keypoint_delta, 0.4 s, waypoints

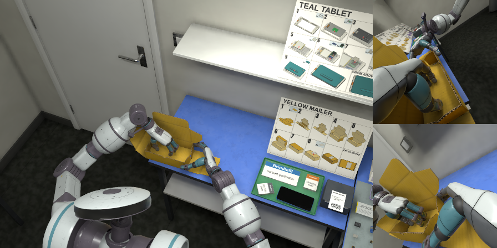R -90 1643 1077, -88 34 33, 35 -1 94, 119, tips 21 -15 150, 29 131 152, 6 129 154. L -214 1664 1124, 0 100 0, -94 0 35, 52, tips 21 -22 154, 30 -94 154, 5 -94 154. Base. Camera 2487, -5 79 61, 100 6 0

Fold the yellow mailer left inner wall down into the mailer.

R498502501501499500500500500t500496499i500500500m500500501 L497478500508501497500498500t501500501i499499500m501500500 B500500500
